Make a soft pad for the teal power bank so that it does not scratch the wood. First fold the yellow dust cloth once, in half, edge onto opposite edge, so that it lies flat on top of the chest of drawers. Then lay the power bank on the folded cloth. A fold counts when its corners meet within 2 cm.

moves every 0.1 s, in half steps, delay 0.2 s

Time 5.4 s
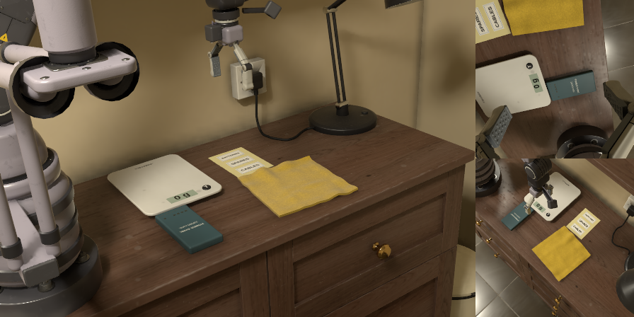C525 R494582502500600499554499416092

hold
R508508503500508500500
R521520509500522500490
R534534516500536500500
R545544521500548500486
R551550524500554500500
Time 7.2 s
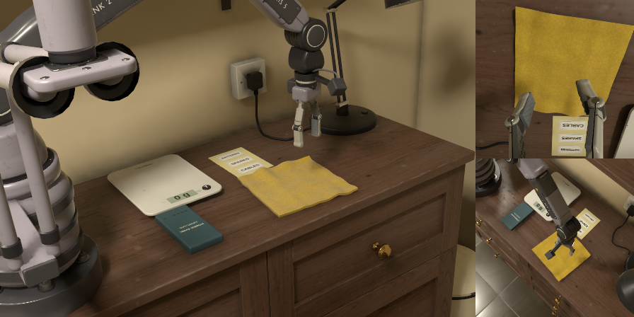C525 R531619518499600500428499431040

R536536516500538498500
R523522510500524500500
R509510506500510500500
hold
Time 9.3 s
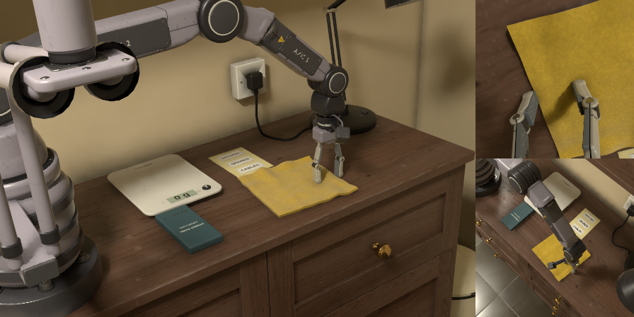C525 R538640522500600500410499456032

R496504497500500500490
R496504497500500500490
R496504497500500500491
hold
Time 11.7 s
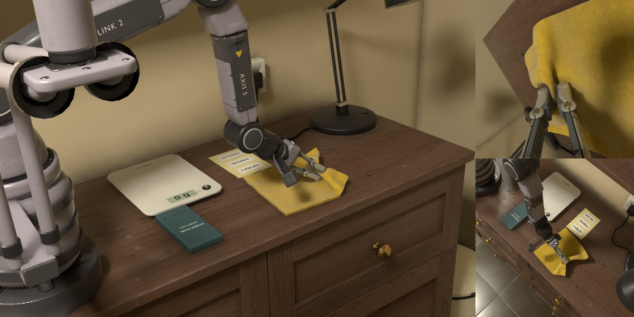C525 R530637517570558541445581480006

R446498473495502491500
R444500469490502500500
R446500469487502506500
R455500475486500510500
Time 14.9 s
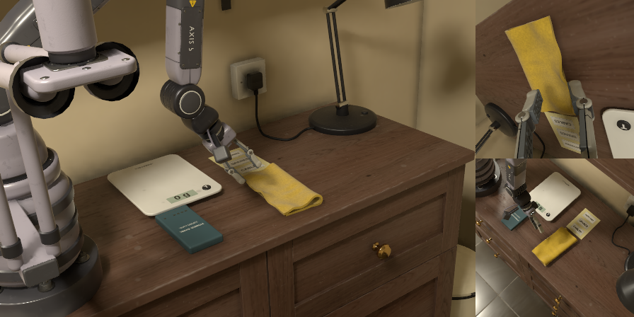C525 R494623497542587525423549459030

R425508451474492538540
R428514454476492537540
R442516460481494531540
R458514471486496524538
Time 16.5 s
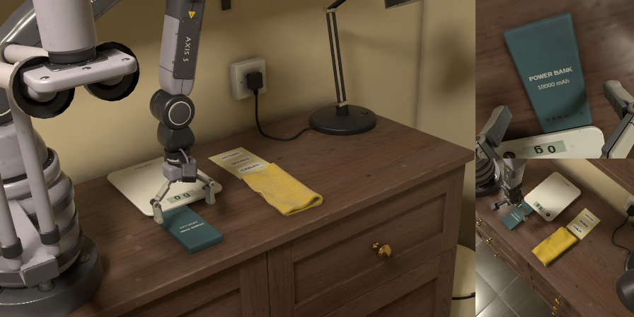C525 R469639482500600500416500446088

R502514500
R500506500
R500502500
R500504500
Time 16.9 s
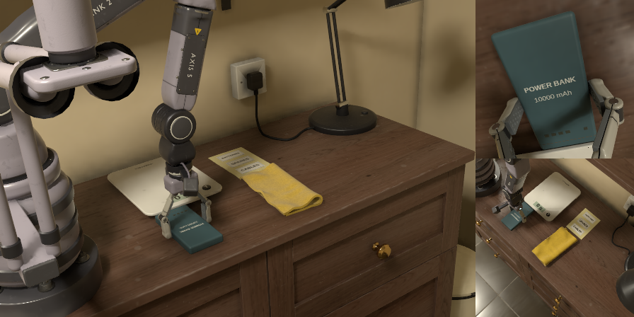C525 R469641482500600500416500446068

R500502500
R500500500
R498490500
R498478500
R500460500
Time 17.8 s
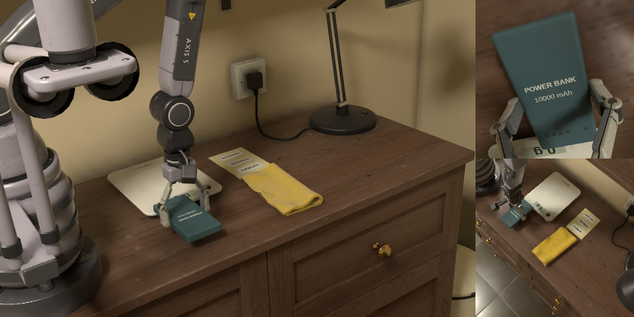C525 R469633482500600500416500446067

hold
R518490513500502500500
R538482526
R556478541500504500500
R567478549500504500500
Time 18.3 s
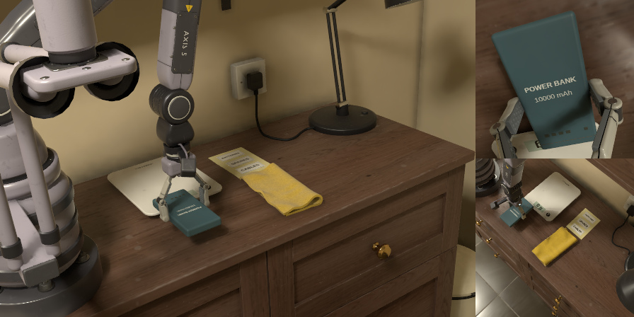C525 R472631484500600500415500447067

R572482554500504500500
R574488554500504500500
R576496555502506498500
R574504554502506498500
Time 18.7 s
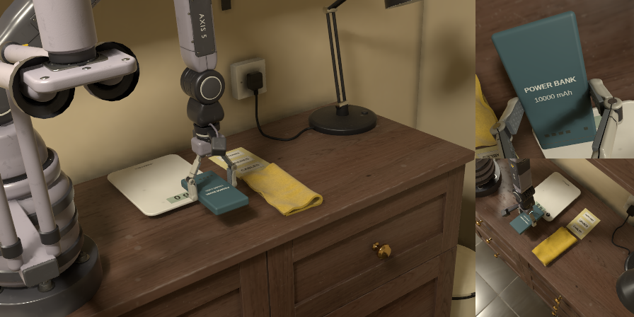C525 R486627494500600500414499449067

R574510554500504500500
R573512552500504500500
R567520547500504500500
R556528541500504500500
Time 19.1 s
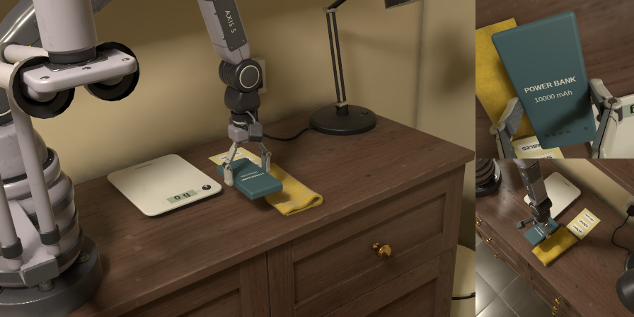C525 R504629506500600500412500453067

R536534528
R518534513
R508528503
R504518501
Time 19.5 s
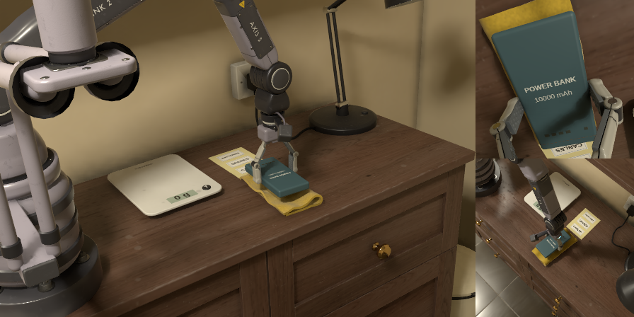C525 R512635512500600500411499455067

R500510500
hold
hold
R500502500500500500520
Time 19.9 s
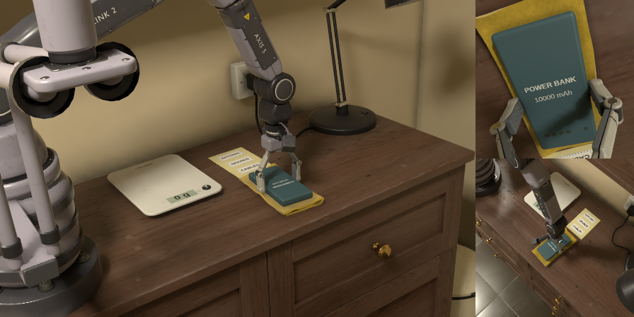C525 R513639512500600500411500454067

R500500500
R500492500
R500480500
R500458500
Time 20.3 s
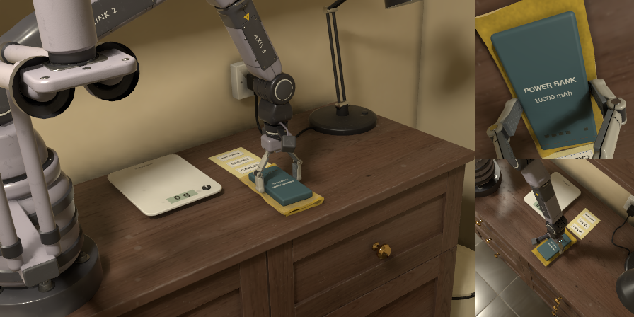C525 R513638513500600500411500454078

R500436500
R500418500
R500414500
R500426500
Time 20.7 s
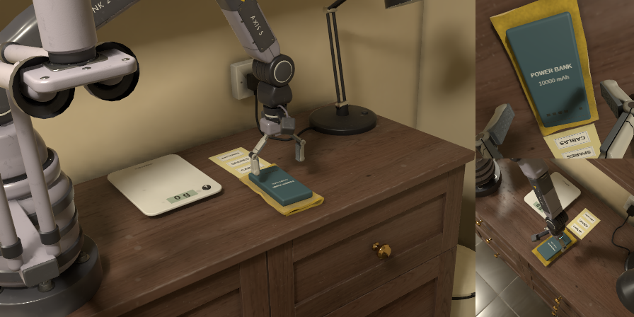C525 R513626512500600500411500454087

R498446500
R500472500
hold
R500500500
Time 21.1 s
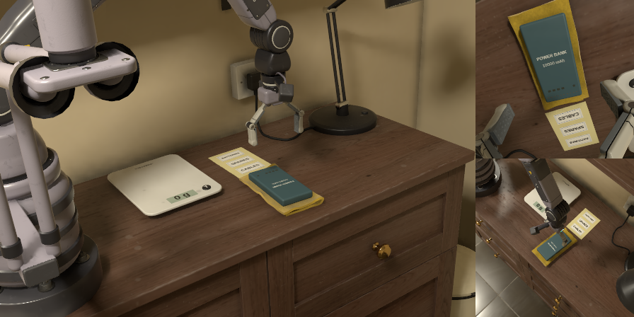C525 R513614513500600500411500455087

hold
hold
hold
hold
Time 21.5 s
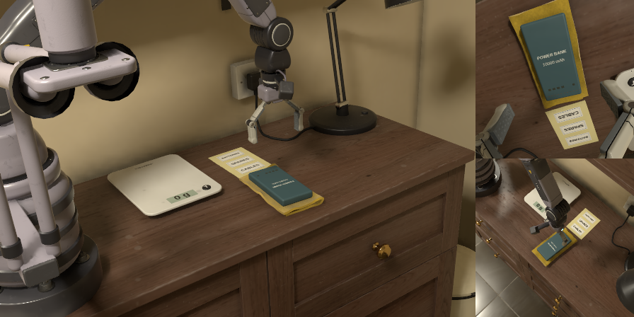C525 R513614512500600500411500455087

hold
hold
hold
hold
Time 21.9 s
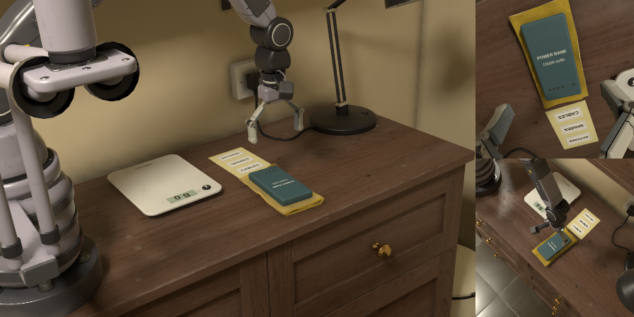C525 R513614512500600500411500455087

done
